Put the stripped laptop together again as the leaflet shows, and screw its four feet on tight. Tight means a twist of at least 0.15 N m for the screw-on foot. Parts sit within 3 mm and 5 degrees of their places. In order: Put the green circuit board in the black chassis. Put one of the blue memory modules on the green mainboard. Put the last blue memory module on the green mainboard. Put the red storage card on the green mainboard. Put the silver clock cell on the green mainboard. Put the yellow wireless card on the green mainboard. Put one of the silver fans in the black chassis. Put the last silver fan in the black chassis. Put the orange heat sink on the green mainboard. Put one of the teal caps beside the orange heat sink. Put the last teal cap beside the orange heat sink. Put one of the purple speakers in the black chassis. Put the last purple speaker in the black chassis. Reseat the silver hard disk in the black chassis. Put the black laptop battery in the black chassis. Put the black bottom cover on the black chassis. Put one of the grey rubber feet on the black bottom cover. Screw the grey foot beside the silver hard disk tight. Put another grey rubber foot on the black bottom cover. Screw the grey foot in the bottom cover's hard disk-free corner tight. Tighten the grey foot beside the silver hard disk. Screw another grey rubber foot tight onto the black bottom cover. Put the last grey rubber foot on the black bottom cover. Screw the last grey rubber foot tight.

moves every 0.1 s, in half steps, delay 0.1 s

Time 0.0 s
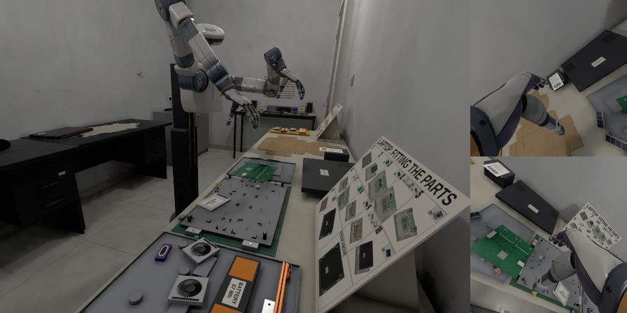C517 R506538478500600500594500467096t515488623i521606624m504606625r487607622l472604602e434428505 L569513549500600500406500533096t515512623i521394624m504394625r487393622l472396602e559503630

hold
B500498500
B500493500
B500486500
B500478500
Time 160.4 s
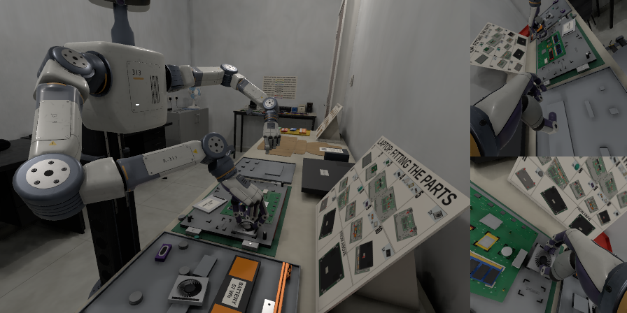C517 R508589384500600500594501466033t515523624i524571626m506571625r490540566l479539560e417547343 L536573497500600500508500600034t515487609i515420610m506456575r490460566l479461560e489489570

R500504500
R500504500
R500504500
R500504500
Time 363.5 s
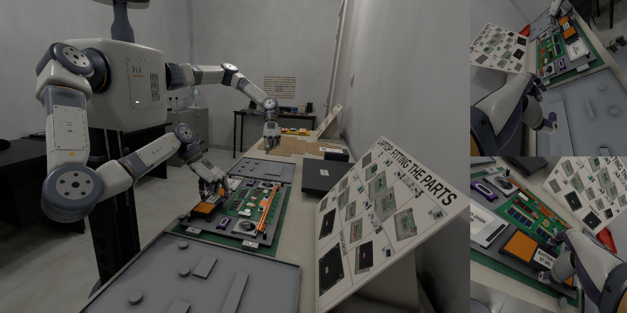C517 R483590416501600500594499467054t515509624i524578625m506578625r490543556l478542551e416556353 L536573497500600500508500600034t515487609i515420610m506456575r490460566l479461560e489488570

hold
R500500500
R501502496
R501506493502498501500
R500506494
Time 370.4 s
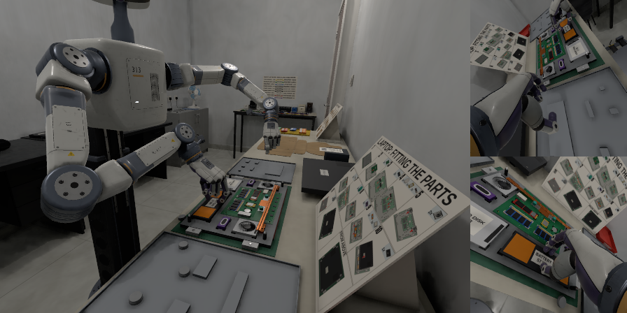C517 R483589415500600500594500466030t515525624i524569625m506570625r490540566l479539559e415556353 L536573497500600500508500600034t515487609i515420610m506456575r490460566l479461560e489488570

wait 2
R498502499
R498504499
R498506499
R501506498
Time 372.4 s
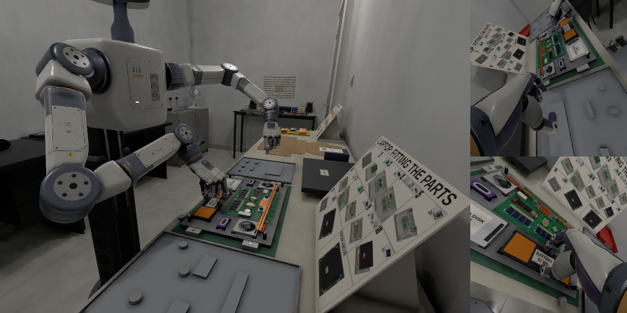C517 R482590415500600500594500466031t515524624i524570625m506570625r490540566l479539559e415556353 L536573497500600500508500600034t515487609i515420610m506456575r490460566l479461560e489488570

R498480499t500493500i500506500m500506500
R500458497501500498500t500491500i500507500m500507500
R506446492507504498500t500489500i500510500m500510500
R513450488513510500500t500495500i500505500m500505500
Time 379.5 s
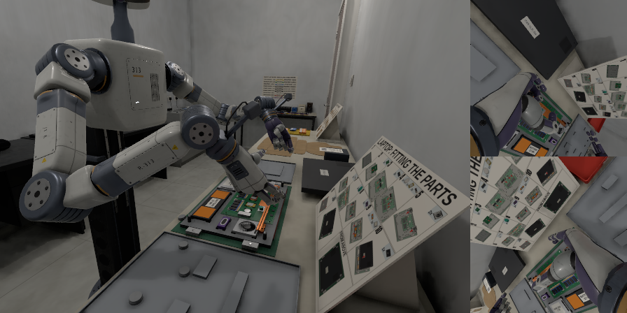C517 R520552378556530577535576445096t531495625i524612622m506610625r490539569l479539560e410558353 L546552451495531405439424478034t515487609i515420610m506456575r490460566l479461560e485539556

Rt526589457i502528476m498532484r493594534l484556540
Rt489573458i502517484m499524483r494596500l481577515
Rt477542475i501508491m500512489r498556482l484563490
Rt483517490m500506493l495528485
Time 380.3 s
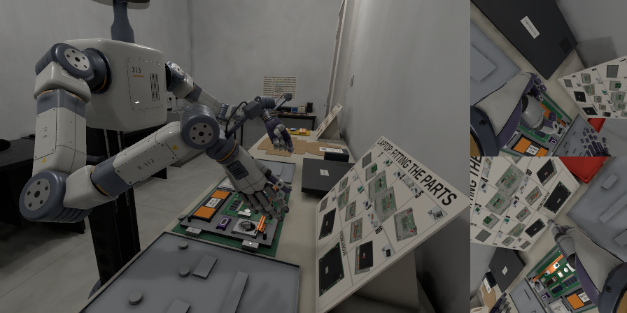C517 R520552378556530577535576445028t556604575i526640602m505653602r482644598l460621587e410558353 L546552451495531405439424478034t517486610i515418611m506456575r490460566l479461560e485539556

Rt501500500 Lt550447485i506452494m498433548r495459553l494486536
Lt531435469i508456483m499401519r493406534l485445541
Rt499500500 Lt498439464i508478488m501412485r494404501l479421515
Rt497501500 Lt486460474i506491492r497444482l486435489
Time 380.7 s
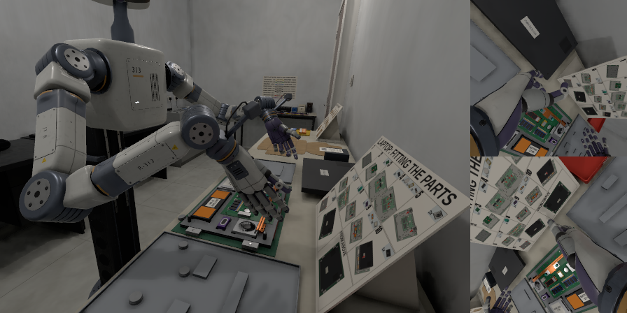C517 R520552378556530577535576445028t557603575i526640602m505653602r482645597l460623585e410558353 L546552451495531405439424478041t573425592i522363603m504374622r484393621l468427605e485539556

Lt486481488i504496496m500487489r500485489l496469482
Rt499501500 Lt492494498m500496496r500493493l501490491
Rt501500500
Lm500499499
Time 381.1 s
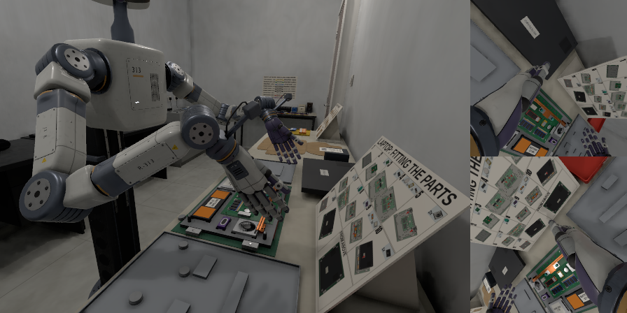C517 R520552378556530577535576445027t555604575i526640602m505653602r482645597l460623585e410558353 L546552451495531405439424478029t557396574i527357597m504347602r483358600l460378586e485539556

Rt501500500
Rt502500500
Rt499500500
Rt499500500
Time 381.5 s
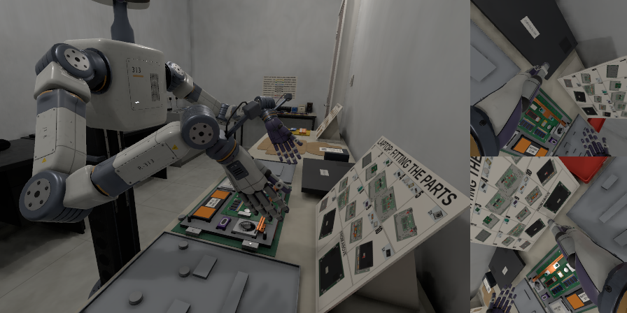C517 R520552378556530577535576445028t556604574i526640602m505653602r482645597l460623585e410558353 L546552451495531405439424478029t556396574i527357597m504347602r483356598l460377585e485539556

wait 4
B500501500
B500507500
B500517500
B499528500
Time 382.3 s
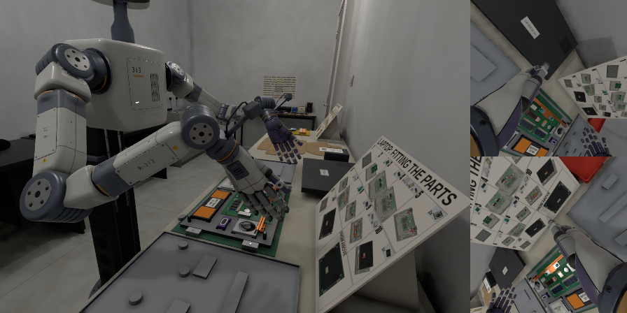C517 R520553379556530577535576445028t555604574i526640602m505653602r482645597l460623585e411558356 L546552452495531405439424478029t556396574i527357597m504347602r483356598l460377585e486539559

B499539500
B499548500
B499555500
Ri500503496 B499561500
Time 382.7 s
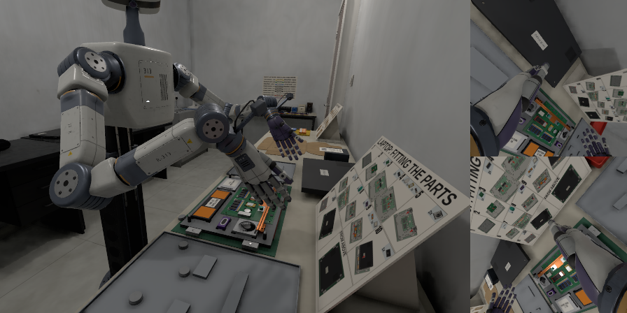C517 R526553396556530577535576445028t555604574i526640602m505653602r482645597l460623585e418558374 L552552469495531405439424478029t556396574i527357597m504347602r483356598l460377585e493539577

B498565500
B498567500
B499566500
B499563499
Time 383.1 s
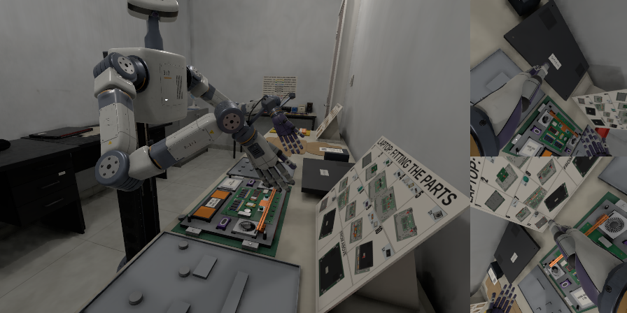C517 R536552423556530577535576445028t555604574i526640601m505653602r482645597l460623585e427558401 L561552496495531405439424478029t556396574i527357597m504347602r483356598l460377585e502539604

B499559499
B499552500
B499545500
B499536500
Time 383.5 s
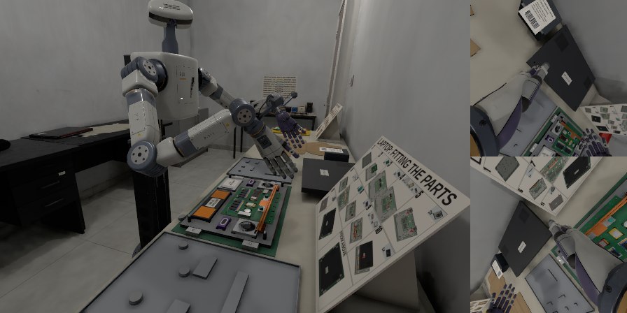C517 R544552446556530577535576445028t555604575i526640601m505653602r482645597l460623585e435558423 L570552519495531405439424479029t556396574i527357597m504347602r483356598l460377585e510539626

B499525500
B500514500
L498498493500500500500
hold
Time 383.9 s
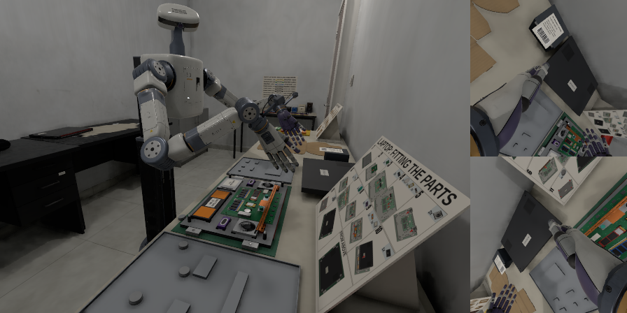C517 R547552456556530577535576445028t555604575i526640601m505653602r482645597l460623585e437558430 L573552528495531405439424479029t556396574i527357597m504347602r483356598l460377585e512539633

hold
L499500502
hold
hold
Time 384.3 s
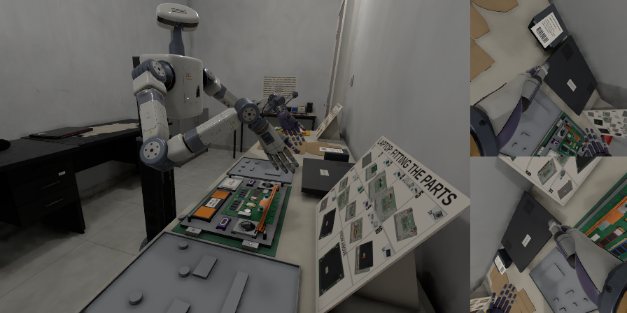C517 R547552455556530577535576445028t555604575i526640601m505653602r482645597l460623585e437558430 L573552527495531405439424479029t556396574i527357597m504347602r483356598l460377585e512539633

hold
hold
R517502496497500500500 L513502490501500498500
R539506491494500500500 L531506482504498495500
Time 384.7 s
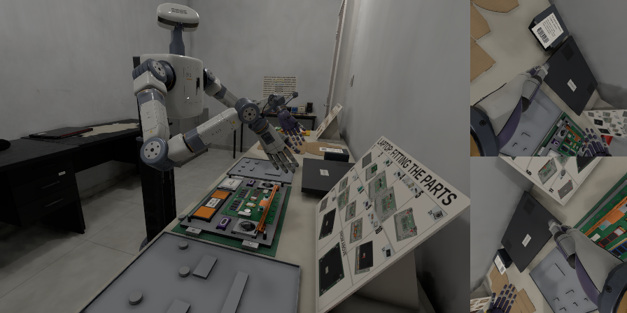C517 R547553455556530577535576445028t555604575i526640601m505653602r482645597l460623585e438557430 L573552527495531405439424479029t556396574i527357597m504347602r483356598l460377585e513539632

R563510485493498499500 L550510469507498495500
R575514480492498501500 L562512464508498494500
R578516479489498501500 L565512461508498494500
R575516482489500501500 L564514462508498494500
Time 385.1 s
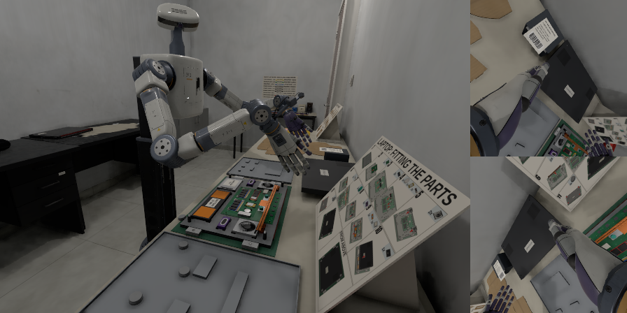C517 R560555451555534576536573442028t555604575i526640601m505653602r482645597l460623585e450553432 L584555521497535406436427475029t556396574i527357597m504347602r483356598l460377585e519540621

R574516484489500501500 L564514462509496492500
R577514484489498501500 L564514462509496492500
R578516482490500499500 L564516462508496494500
R575520482492500501500 L561522465507496495500
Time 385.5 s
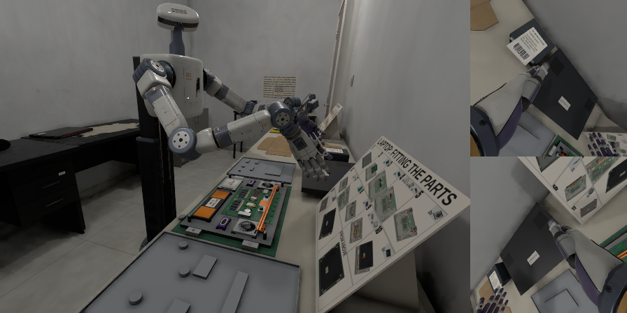C517 R577559448553541574537568437028t555604575i526640601m505653602r482645597l460623585e464547436 L598558513500541409433432469029t556396574i527357597m504347602r483356598l460377585e525539607

R564524483 L555526473
R551526483 L547526482e515486458
R536526486498502499500 L536522489
R526518491 L525516492
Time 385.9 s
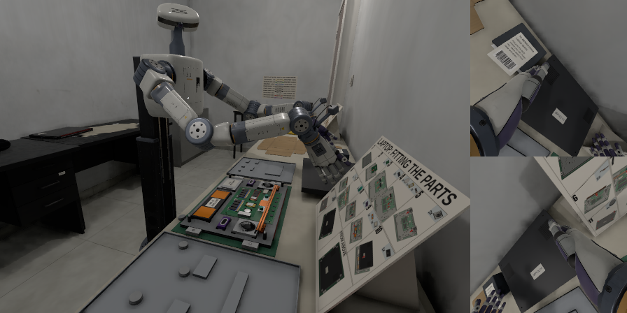C517 R589564445552543574537567435028t555604575i526640601m505653602r482645597l460623585e474540441 L609563508502543410433434467029t556396574i527357597m504347602r483355598l460377585e529537597

R512510495 L511510496
hold
hold
hold
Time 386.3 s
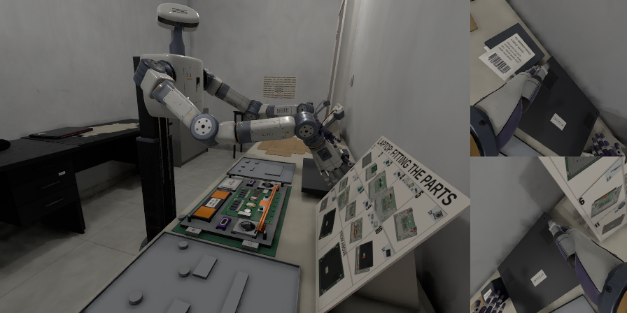C517 R592566444553543573537566435028t555604575i526640601m505653602r482645597l460623585e475539441 L611565507502543410433434467029t556396574i527357597m504347602r483356598l460377585e529536595

hold
R500502500i501503496 L502502501
R500504500 L502506501
R498506499 L500510500
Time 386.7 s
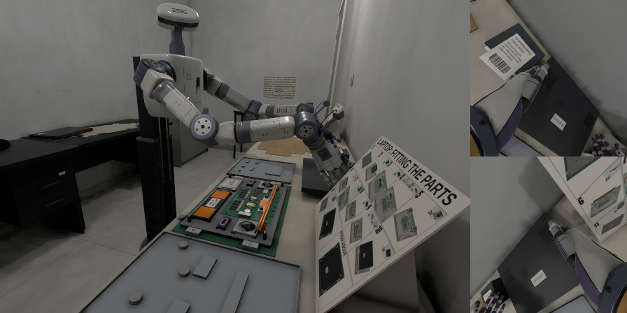C517 R592566444553543573537566434028t555604575i527640601m505653602r482645597l460623585e475539441 L611565507502543410433434467029t556396574i527357597m504347602r483356598l460377585e529537595

R498508499 L500512500
R498510499i500503496 L503512500r499499499
R500512500 L502514501
R500512500 L502514501r499499498
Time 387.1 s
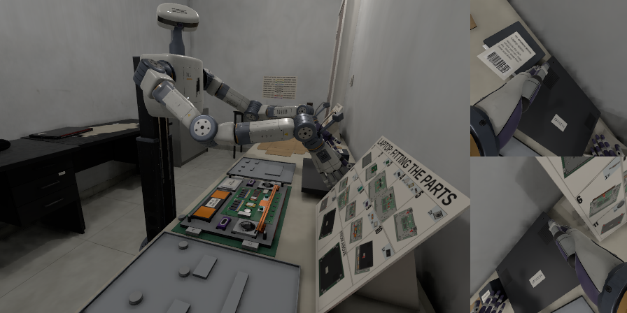C517 R591568443553543573537566435028t555604575i526640601m505653602r482645597l460623585e475540442 L611567507502543410432434467029t556396574i527357597m505347603r483356598l460377585e529537594

R500512500 L502514501
R500512500 L503514503m499499499
R502498501 L502500501
L502496504r498497497
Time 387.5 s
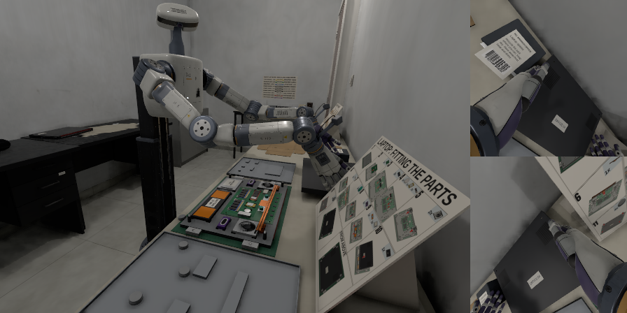C517 R591570443553543573537566435028t555604575i526640601m505653602r482645597l460623585e474540442 L611569506502543410432434467030t556396574i527357597m504346602r483357599l460377585e528538594

Lr498497497
hold
Lr499498497
Lr499498497
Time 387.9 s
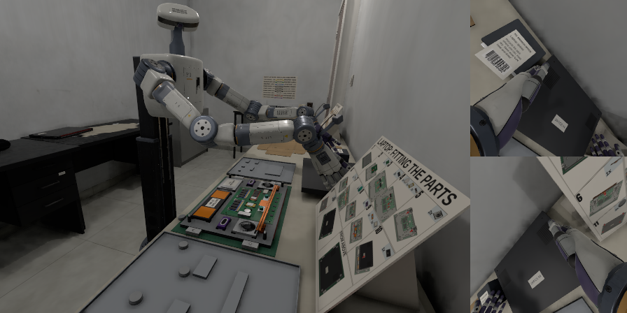C517 R591569443553543573537566435028t555604575i526640601m505653602r482645597l460623585e475540442 L611568506502543410433434467030t556396574i527357597m504346602r482356598l460377585e528538594

R502500501 L502500504503500500500
R502504504496500502500 L500504503507500498500
R504506508489500504500 L500508500511500496500r500497497
R504506508489500504500 L501508498511500496500
R505508507492500504500 L500510500508498496500
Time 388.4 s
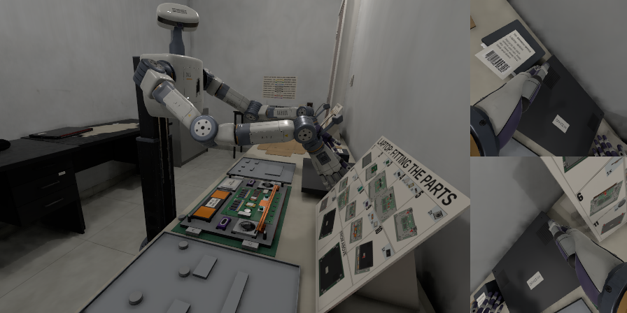C517 R592570444553547571536564431028t555604575i526640601m505653602r482645597l460623585e475540443 L611569506502547412431437464030t556396574i527357597m504346602r482355597l460377585e529537593

R502512504495500503500 L502510501507498498500r500498497
R502510504 L502512501504500498500r499498497
R500512503 L503514503r499498497
R503512503 L502516504r499499498
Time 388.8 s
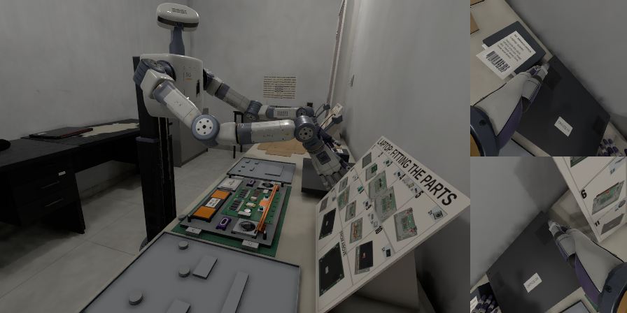C517 R592572445552550569535562430028t555604575i526640601m505653602r482645597l460623585e476540443 L611571505504550414430439462029t556396574i527357597m504346602r483354596l460377585e529537592

R502512501 L502516504r499499499
R502510501 L502516504
Lr499499499
Lm500499498r499499499
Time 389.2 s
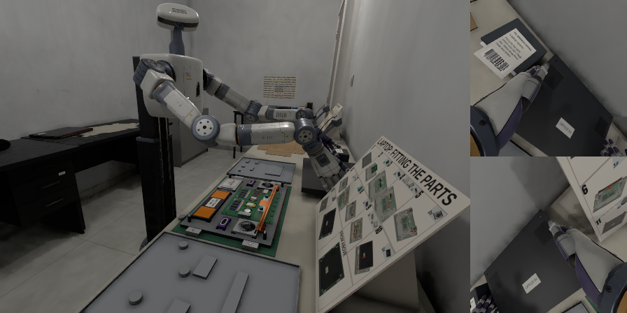C517 R592574445552550569535562430028t555604575i526641601m505653602r482645597l460623585e476540444 L611574505504550414430439462029t556396574i527357597m505347603r482353596l460377585e528538591

Lr500501500
Lm500499498r500501501
L502502504m499498497r501502502
R502500504 L501500498
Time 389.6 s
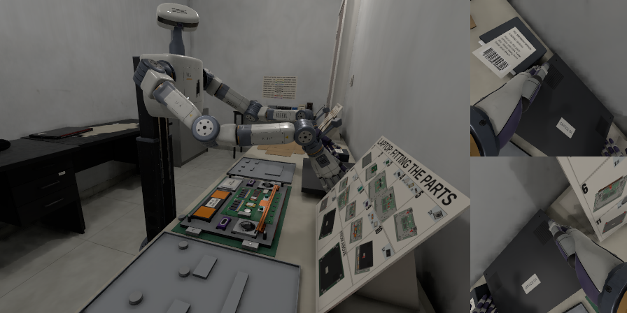C517 R592574445552550569535562430028t555604575i526641601m505653602r482645597l460623585e476540444 L611574505503550414430439462028t556396574i527357597m505348603r482354596l460377585e528538591

R502500510 L498500493m499498498
R505500512 L495500488
R504500511 L493500484m500499499
R504500514 L493500481m500500501
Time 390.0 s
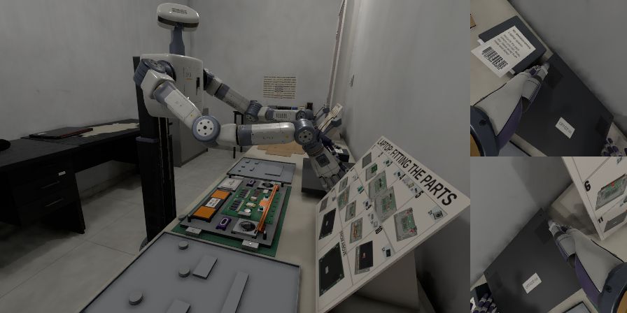C517 R592574446552550569534562429029t555604575i526641601m504654601r482645597l460623585e476540445 L610574504504551414431439461030t556396574i527357597m504345600r482355597l460377585e528538590

R504500514 L496498481m500501502
R504500514m500498503 L496498483
R504500514r501498503 L494498485m500502502r500503504l500502502
R504500514501498498500m500496505r501497504 L494498485l500503503
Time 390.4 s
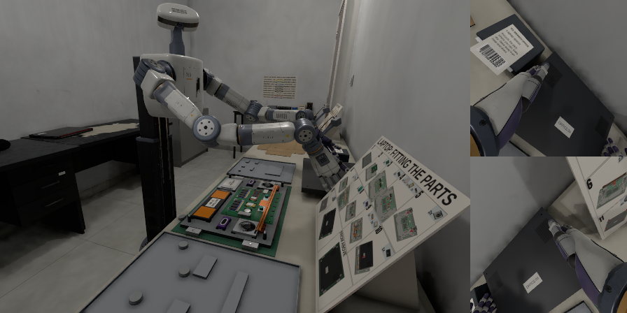C517 R593575447552551568534561428030t555604575i526641601m504656598r482647595l460625583e476541445 L610575502504552415430440460031t556396574i527357597m504343598r482353595l460375582e528538589

R504500514m500496505r501497504l501497504 L494498485m501502503r500504505l500504504
R506500515r501497503 L493498484496502502500m501504505l500503504
Rm500495506l501496504 Lm501506506l500504506
R506498515r501496504l501495505 Lm501506507r501505506l500505506
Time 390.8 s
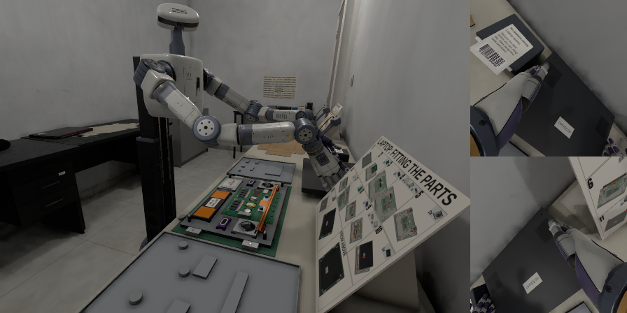C517 R593575447552552568534560428030t555604575i526641601m504656598r482647594l460625582e476541445 L610575502505552415431440460031t556396574i527357597m504343598r482352594l460375582e528538589

Rm501494507r501495506 Lm501506507r501506507
Rl501496504 Lm501506506l500505506
R504498517m501493508r501495506l501496505 Lm501507507r501506507l501505506
Rm501493508r501494507l501497504 Lr501507507
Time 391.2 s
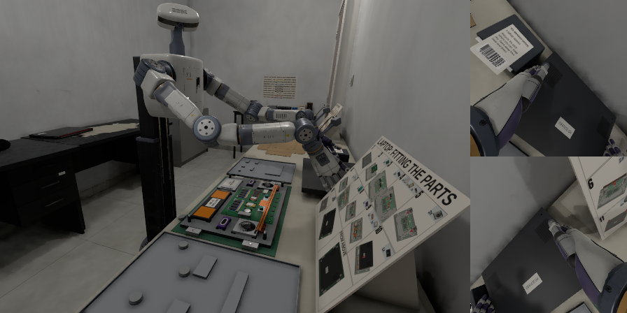C517 R593575447552553567533560427029t555604575i526641600m504656599r482647595l460624583e476541445 L610575502505553415431441459030t556396574i527357597m504345599r482353595l459376583e528538589

R504496517m501492509 L491494482l501504505
R506492518r501493507l501495506 L493492481r501506507l501504505
R506488518m501491509r501493507 L493488481m501506507r501506507l501505505
R504486519r501493507l501495507 L493482481l501506506
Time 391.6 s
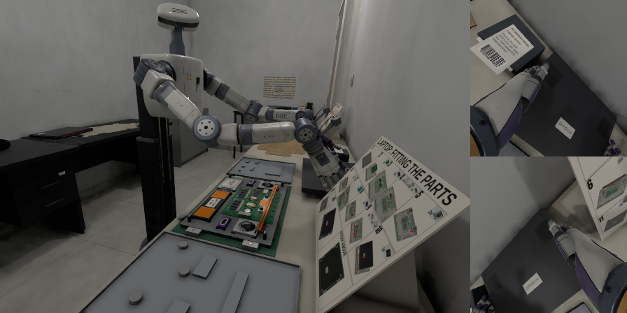C517 R593574447552553567533560427029t555604575i526641600m504655600r482646596l460624583e476540445 L610575502505553416431441459030t556396574i527357597m504345600r482354596l460376584e529538589

R504482519m501491509r501493507l501494507 L493478481r501507508l501506505
R504478519r501493508 L493474481m502507508l501505505
R506476518m501491509r501493508l501493507 L493472481
R506474518m501491509l501495505 L491470479l501506506
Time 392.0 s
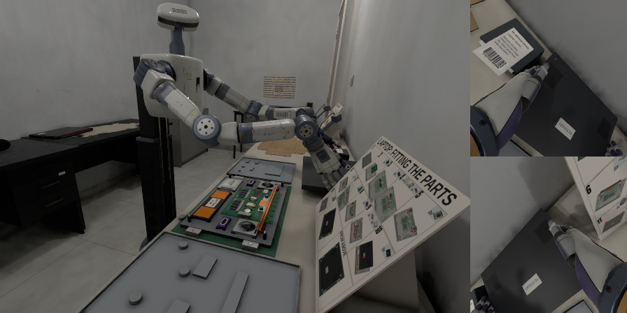C517 R593571447552553567533560427028t555604575i526641600m504654601r482645598l460623586e476540444 L610571502505553416431441459030t556396574i527357597m504346601r482354597l460377584e529537589

R504474519m501491509r501494506 L491470479m502507508r501507507
R504476519m501491509 L491472479
R504480519 L493478481l501506506
R507484519r502495505l501496504 L493484481m502507508
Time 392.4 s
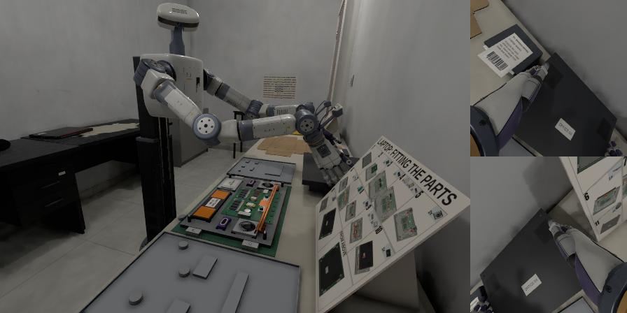C517 R593567447552553567533560427028t555604575i526641600m504653602r482644598l460622586e477539443 L610567503505553416431441458029t556396574i527357597m504346602r482355598l460378585e530535590

Rm501491509 Lr502506506
R504494519 L491492479m502506507
Rl501497504 Lm502506506l502505506
Lm502506507
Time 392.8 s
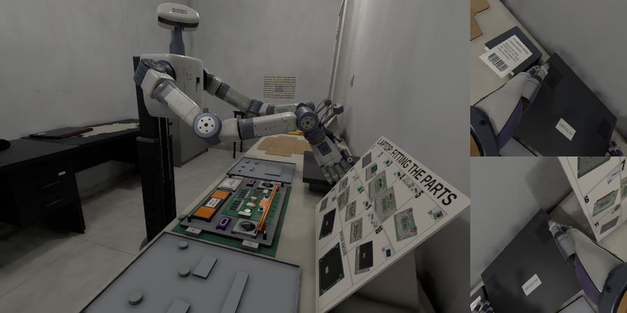C517 R593565446552553567533560427028t555604575i526641600m504653602r482644598l460622586e477538443 L611566503505553416431441458029t556396574i527357597m504346602r482356598l460378586e530535590

Rr501496505l501497503 Ll501505506
Rm501491510l501496504 Lm501506506r501505505l501504504
Lm501507507l500504504
Rm501491510l501497503 Lm501506506
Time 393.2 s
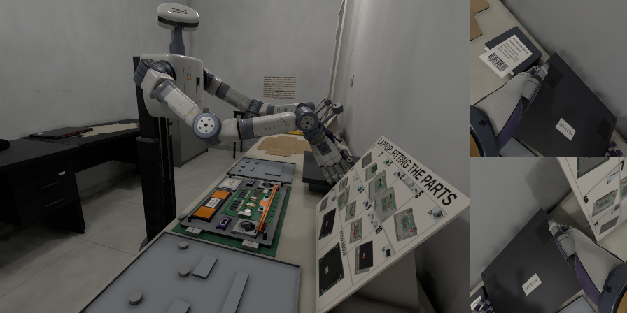C517 R593565446552553567533560427028t555604575i526641600m504654602r482645598l460623585e477538443 L611566503505553416431441459029t556396574i527357597m505347603r483356598l461378586e530535590

Rm501492509r501496504 L490494481m501506505l500503503
Rm501491509 Lm501505505
R500498521m501490510 L485496484m501505504r500504505l500502503
R491498523m501489511r502495505 L478496486m501505503
R478496529m501491509l500496504 L467496490m501504502r501504504l500502502
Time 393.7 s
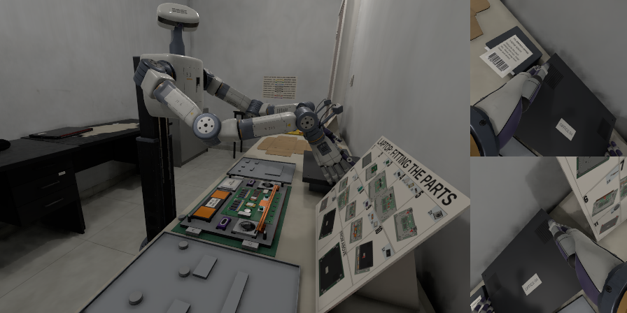C517 R592566447552553567533560427028t555604575i526641600m504654602r482645597l460623585e476540443 L610566503505553415431441458029t556396574i527357597m504347603r482356599l460378586e530536591

R469496531i500503496m501492508 L457494495m501503502r501504504l501506506
R455498535507498498500m501492508 L445494500m501505503r501504504l501505505
R446500539m501492508l501496504 L436496504m501504503l501503503
R442500540l501497504 L430496506m501505504r501505505
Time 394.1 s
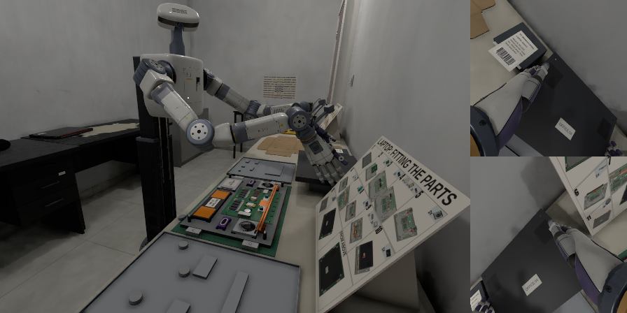C517 R583565450553553566532560426028t555604575i526641600m505653602r483644598l460622585e467547440 L601566506505553416431441459029t556396574i527357597m504347601r482355597l460377585e526540599

R440498540 L431494507493506502500m501503503
R437498541 L431496507m501504505
R437500541r501496504l500497504 L428496507
R438500539 L425498508m501505506r501506507
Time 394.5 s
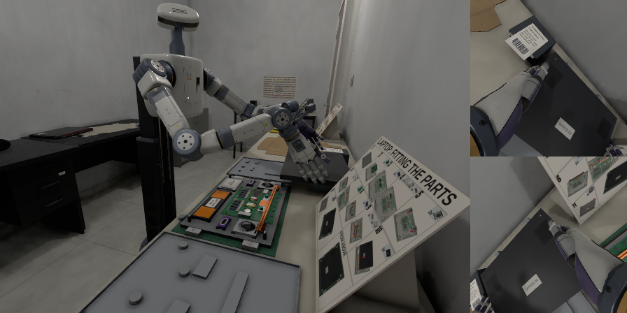C517 R570565455553553566532560426028t555604575i526641600m505653602r483644598l460623586e456554438 L588566510504553416431441459030t556396574i527357597m504346599r482354596l460376584e521544609

R437500541507496498500m500492507l500496504 L427498509l501504505
R437500541r501496505l501497503 L427498509m501505506r502506507
R438500539l501494505 L427498509492506501500m501505507l501505505
R437500541507498498500m501491509r501497505l501498502 L427498509m501506507r502507508
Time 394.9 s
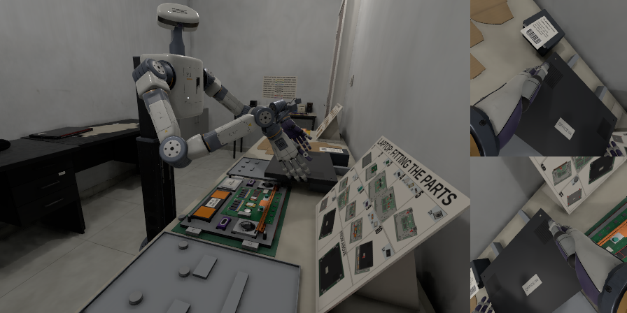C517 R556566460553553566532560426028t555604575i526641600m504653602r483645598l460623585e445559437 L574566515504553415430441459030t556396574i527357597m504346600r482354596l460376584e515547618

R434500541l501497503 L427498509m501506507l501505505
R434500541r500497503 L427498509m501506507
R437500541r501495506 L428498510m501507508l501505506
R438500539 L426498510m501506507r501506506
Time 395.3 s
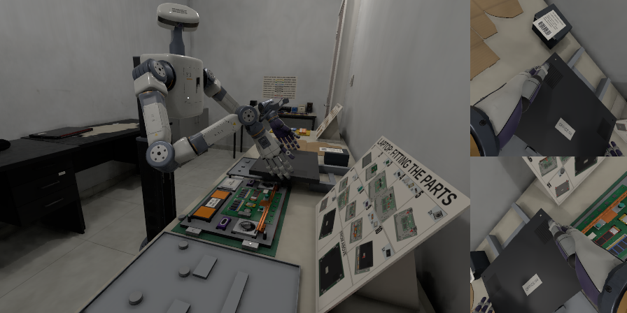C517 R542566465554553565531560426028t555604575i526641600m504653601r482645597l460623585e434563436 L561566520504553415430441460029t556396574i527357597m504346601r482355597l460377585e509548626

R438500539r501496505 L430496509493506502500m501506507
R438502539508496496500m501491510r501493508 L431496507
R442502537r501492507 L434498507r502506506
R450500534m501492509r500496504 L441498505
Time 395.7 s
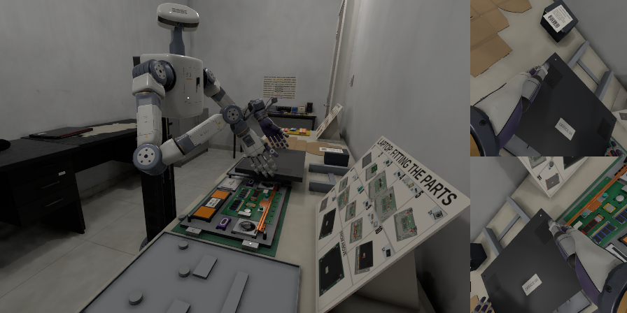C517 R529566469554553565531560426028t555604575i526641600m504653602r483645598l460623585e423565436 L548566525503553415429442460030t556396574i527357597m504346601r482355597l460377585e504549632

R460498532507496498500r500494505 L449498501
R472500526r500497503 L462498499m501506506
R481500523m501492508l500497504 L471498494
Rm501491509 L482498490m501506506
